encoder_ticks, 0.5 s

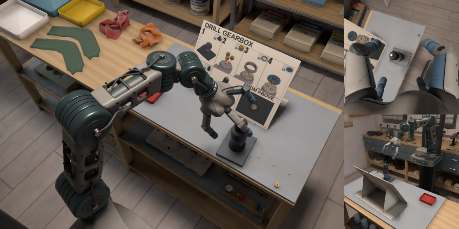R joints -70 83 12 91 26 49 166, 554 -60 283, 33 -38 -86, -83 31 -46, 137, tips 0 -77 157, 79 0 158, 0 79 158, -79 0 158. Torso joints 591. Camera 13 -276 1063, 46 39 -80, 59 -81 -6
1253,2995,2179,3079,2349,2609,3937,137,0,-77,157,79,0,158,0,79,158,-79,0,158,591

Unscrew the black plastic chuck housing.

1052,3244,2424,2718,2250,2784,4030,123,0,-70,159,69,0,159,0,69,159,-69,0,159,592
